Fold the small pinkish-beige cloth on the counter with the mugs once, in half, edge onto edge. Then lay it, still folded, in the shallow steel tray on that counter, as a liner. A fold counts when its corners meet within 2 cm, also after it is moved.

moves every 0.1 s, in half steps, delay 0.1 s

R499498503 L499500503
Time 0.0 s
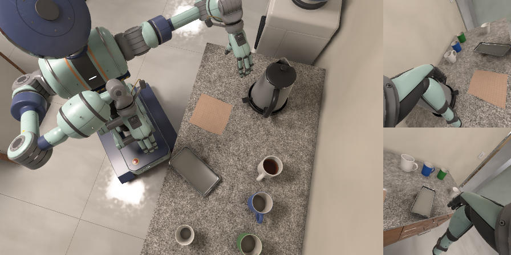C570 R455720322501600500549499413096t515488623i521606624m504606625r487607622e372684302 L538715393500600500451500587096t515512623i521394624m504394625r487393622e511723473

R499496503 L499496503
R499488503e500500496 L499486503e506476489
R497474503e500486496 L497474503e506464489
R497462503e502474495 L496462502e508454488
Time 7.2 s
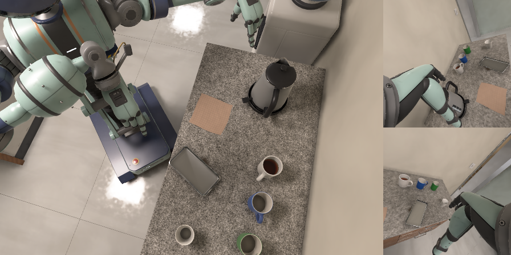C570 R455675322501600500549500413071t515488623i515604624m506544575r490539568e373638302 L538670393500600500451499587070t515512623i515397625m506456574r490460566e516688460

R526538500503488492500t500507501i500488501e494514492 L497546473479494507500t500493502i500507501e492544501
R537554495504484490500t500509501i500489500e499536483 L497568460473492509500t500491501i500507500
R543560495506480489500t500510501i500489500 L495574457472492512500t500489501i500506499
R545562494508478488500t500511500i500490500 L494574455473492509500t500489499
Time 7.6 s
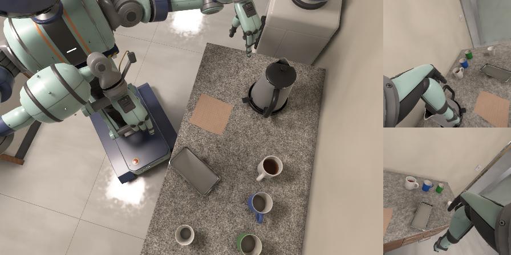C570 R461683321506600502556499417056t515496624i515591625m506544574r490540566e372640301 L538680386495599486447509584057t515504625i515408627m506456574r490460566e514699459

R544566497508480488500t500511500i500489500 L489578453475490508500t500490500i500504499
R545568499508480488500t500511500i500489500 L485580452477490507500t500490500i500507500
R546570501510478487500t500511500i500489500 L481582454479488507500t500495500i500504500
R548574500512476486500t500511500i500495500 L478586453483486505500t500497500i500504500
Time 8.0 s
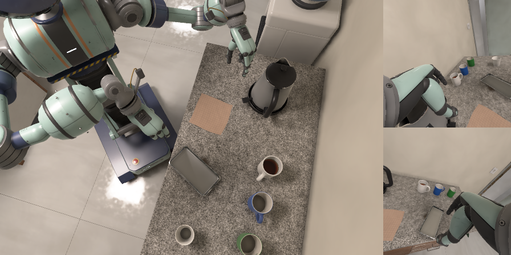C570 R472697320513599510568499427036t515509625i515577625m506544574r490540566e374652297 L536697374491594468440520577040t515491625i516415626m506456574r490460566e505719455

R550578501512476486500t500510500i500496500 L473588451488484503500t500497500i500503500
R550582501514478486500t500499500 L467588451496482502500t500494500i500507500m500500499
R552584505516478487500t500510498i501484497m500500498r500500498 L459590452504478500500t500502500i499500500m501500500
R549582508517478489500t500501500i500499500m501500500r499500500 L454586456513474501500t499500500i499500500m500500501
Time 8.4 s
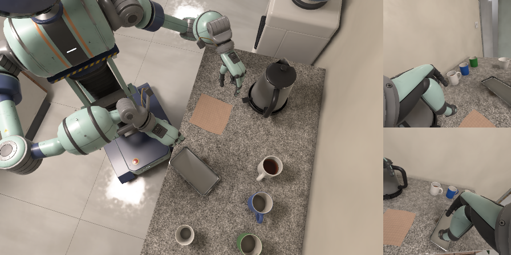C570 R483714320519596522580498440025t515517625i515572625m506544574r490540566e376667295 L530716363494592462430523567033t515486625i516420626m506456574r490460566e493734454

R543578510515480489500t500504500m500500501r500500501 L452578462520472502500t500501500m500500501
R541578511516482491500m500500501r500500501 L453576465525472503500
R540580512514482492500 L454578467528474504500
R535582511515484494500 L455582471526476504500
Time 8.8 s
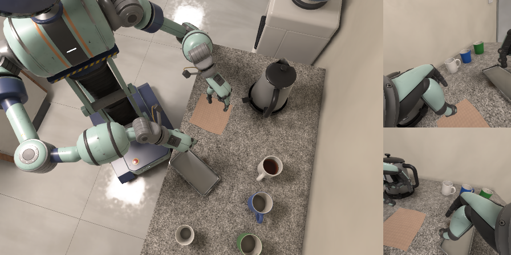C570 R493731322520591536588499452020t515522624i516571625m506543574r490540566e379682297 L520734355498597476417512555035t515488625i515418626m506456575r490460566e490739449

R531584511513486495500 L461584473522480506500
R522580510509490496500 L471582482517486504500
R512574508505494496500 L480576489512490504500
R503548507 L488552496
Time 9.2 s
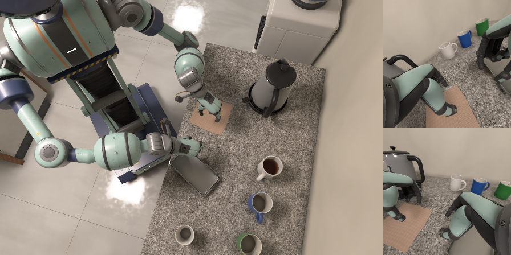C570 R500749324519587546592500461020t515522624i515571625m506544574r490540566e385695303 L513752350497600491410502544035t515488625i515418626m506456575r490460566e488743441

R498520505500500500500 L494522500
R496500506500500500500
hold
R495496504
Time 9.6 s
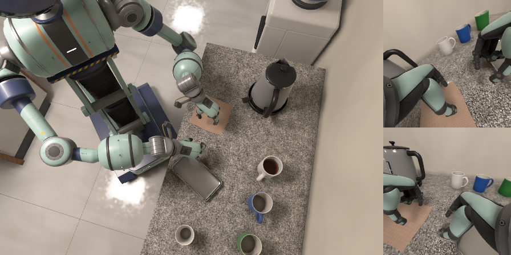C570 R500754324519586546592500462020t515522624i515571625m506544574r490540566e386700305 L512757350497600492410500543035t515488625i515418626m506456575r490460566e485745441

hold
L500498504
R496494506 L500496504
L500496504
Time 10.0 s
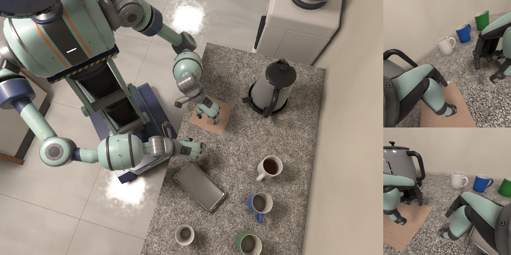C570 R500754324519586547592500462020t515522624i515571625m506544574r490540566e385700305 L512757350497600492410500543035t515488625i515418626m506456575r490460566e485745441

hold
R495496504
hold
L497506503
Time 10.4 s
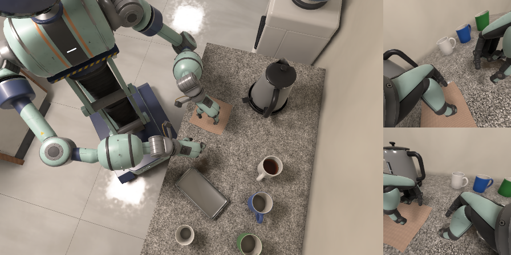C570 R500753324519586546592500462020t515522624i515571625m506544574r490540566e385700305 L512756350497600492410500543035t515488625i515418626m506456575r490460566e485745441

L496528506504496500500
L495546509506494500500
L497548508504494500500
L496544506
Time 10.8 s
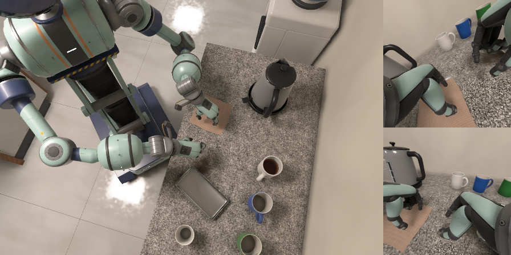C570 R500753324519586546592500462020t515522624i515571625m506544574r490540566e385699305 L511763351497600495409499541035t515488625i515418626m506456575r490460566e483746442

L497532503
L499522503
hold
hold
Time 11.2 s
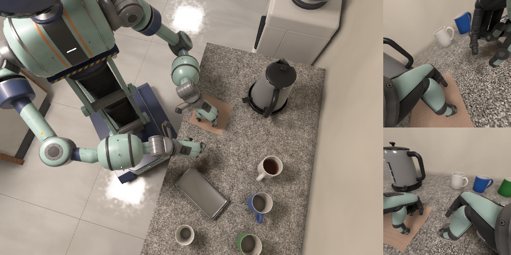C570 R500753324520586546592500462020t515522624i515571625m506544574r490540566e385699305 L511769351497600495408499540035t515488625i514419626m506456575r490460566e481747444

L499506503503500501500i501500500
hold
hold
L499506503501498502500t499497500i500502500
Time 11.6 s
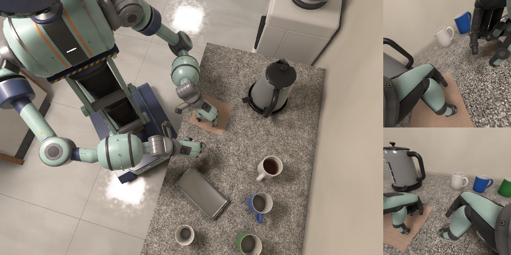C570 R500753324520586546592500462020t515522624i515571625m506544574r490540566e385699305 L511769351497600495408499540035t515488625i515419625m506456575r490460566e481747443

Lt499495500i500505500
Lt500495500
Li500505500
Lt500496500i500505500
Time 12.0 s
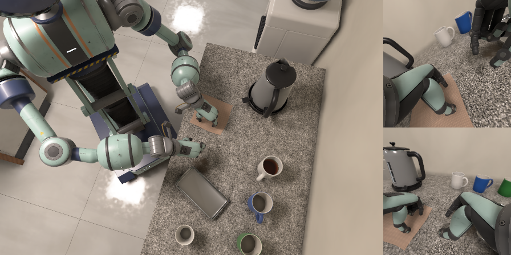C570 R500753324520586546592500462020t515522624i515571625m506544574r490540566e385699305 L511769351497600495408499539031t515484625i515421625m506456575r490460566e480747443

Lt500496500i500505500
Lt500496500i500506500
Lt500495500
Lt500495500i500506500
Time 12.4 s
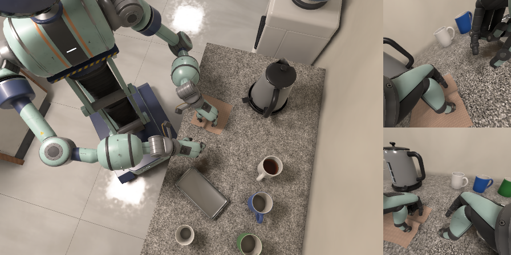C570 R500753324520586546592500462020t515522624i515571625m506544574r490540566e385699305 L511769351497600495408499539026t515481625i514424626m506456575r490460566e480747443

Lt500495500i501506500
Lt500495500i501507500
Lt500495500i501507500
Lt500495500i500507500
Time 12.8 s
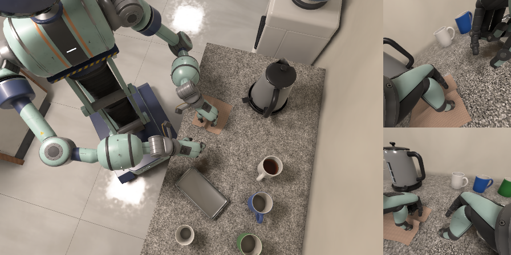C570 R500753324520586546592500462020t515522624i515571625m506544574r490540566e385699305 L512769351497600495408499539019t515476625i515427626m506457575r490460566e480747443

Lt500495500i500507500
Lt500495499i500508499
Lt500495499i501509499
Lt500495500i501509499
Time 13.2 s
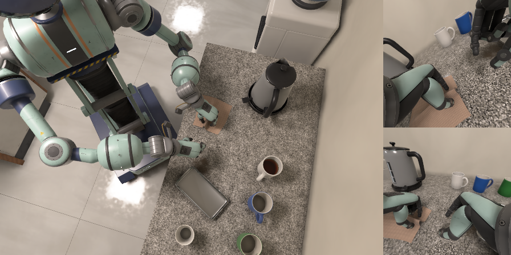C570 R500753324520586546592500462020t515522624i515571625m506544574r490540566e385699305 L512769351498600495408500539010t515470624i515433626m506457575r490460566e480747443

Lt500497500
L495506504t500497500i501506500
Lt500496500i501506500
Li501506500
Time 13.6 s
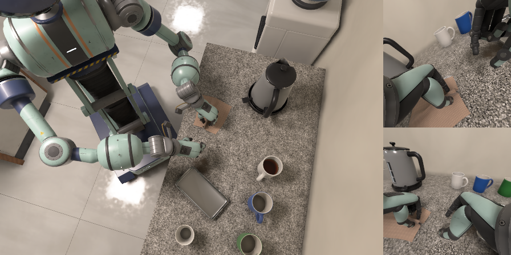C570 R500753324520586546592500462020t515522624i515571625m506544574r490540566e385699305 L512769351497600495408500539004t515466624i516438626m506456575r490460566e480747443

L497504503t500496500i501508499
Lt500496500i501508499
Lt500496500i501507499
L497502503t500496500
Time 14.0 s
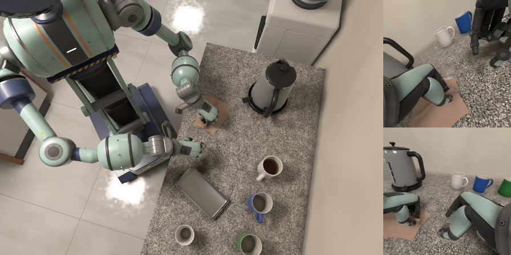C570 R500753324519586546592500462020t515522624i515571625m506544574r490540566e385699305 L511769351497600495408499539000t515462624i517446626m506456575r490460566e481747443

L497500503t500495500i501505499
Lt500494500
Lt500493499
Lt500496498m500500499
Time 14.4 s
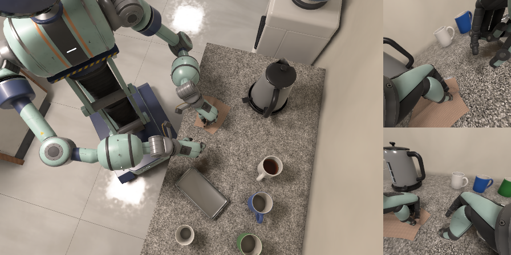C570 R500753324519586546592500462020t515522624i515571625m506544574r490540566e385699305 L511769351497600496408499539000t515460626i517446626m506456575r490460566e481747443

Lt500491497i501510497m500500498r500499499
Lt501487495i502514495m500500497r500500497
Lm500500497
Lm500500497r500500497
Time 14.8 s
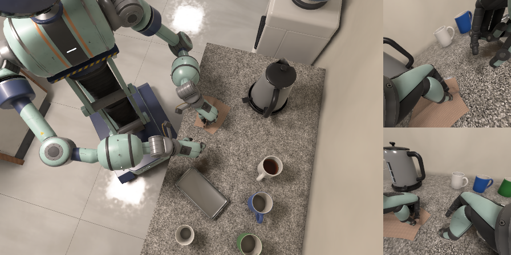C570 R500753324519586546592500462020t515522624i515571625m506544574r490540566e385699305 L511769351497600496408499539000t516460625i517446626m506456572r490460564e481747443

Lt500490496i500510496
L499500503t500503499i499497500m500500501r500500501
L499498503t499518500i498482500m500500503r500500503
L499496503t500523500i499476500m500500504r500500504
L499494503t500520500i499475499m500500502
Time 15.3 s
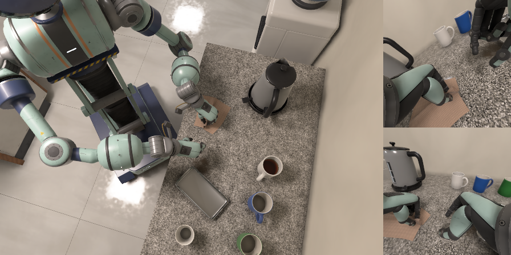C570 R500753324519586546592500462020t515522624i515571625m506544574r490540566e385699305 L511769351496600496408498539000t515464625i516443626m506456572r490460564e481747443

L499494503m500500501
R499498513 L503492512i499497499
R508500529 L510488530i500502500
R517502547500502500500 L516488550
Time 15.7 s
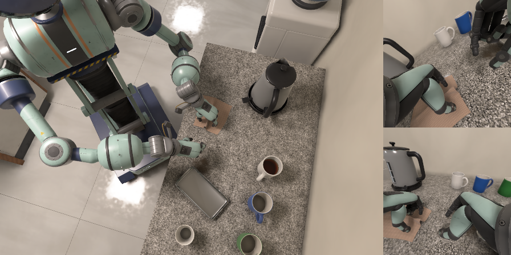C570 R500753325520586547592500461020t515522624i515571625m506544574r490540566e386699305 L511768352496600496408498539030t515483625i515420625m506456574r490460566e481747443

R524504557 L521490561
R526506563500504500500 L522492564
R528508566502504499500 L522494564
R526512567502504499500 L522498562
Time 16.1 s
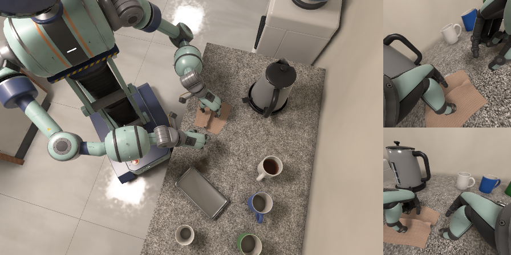C570 R506755335520586547592500460020t515522624i515571625m506544574r490540566e391700310 L516765363497600496408499539030t515484625i515422625m506456574r490460566e481744454

R525516565 L521500561
R520522552499502498500e530528546 L516504550e503486527
R513532536499502498500e518542544 L512512534e505492513
R502538521e509544537 L506516519
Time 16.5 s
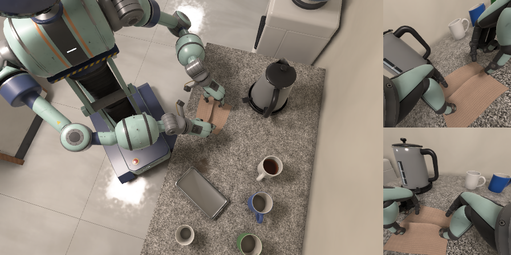C570 R512758347522586547591500459020t515522624i515571625m506544574r490540566e398703318 L520765375497600496408499539030t515484625i515422625m506456574r490460566e479739466

R496536510 L501514508
R495530504 L499512503
R495524504 L498512501
R493514505 L499508503
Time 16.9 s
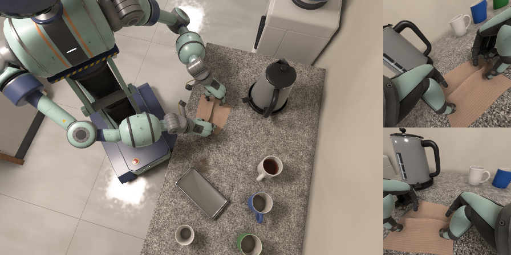C570 R513766349522585547591500458020t515522624i515571625m506544574r490540566e399710323 L521769377497600496408499539030t515484625i515422625m506456574r490460566e477739469

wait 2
Ri499500500 L499508503
Rt498499500
Ri499500500 L499504503i500501501
R496504506 L499496503
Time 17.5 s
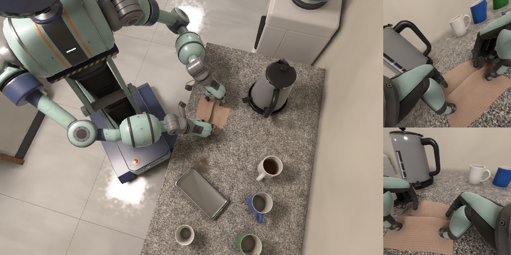C570 R513767349522585547591500458020t516523624i515571625m506543574r490540566e399710324 L521769377497600496408499539029t515484624i515422625m506456574r490460566e477739469

R495502504 L501492502500502500500
R495500504 L504492498500508500500
L504498498500510500500
R493498505 L503506501
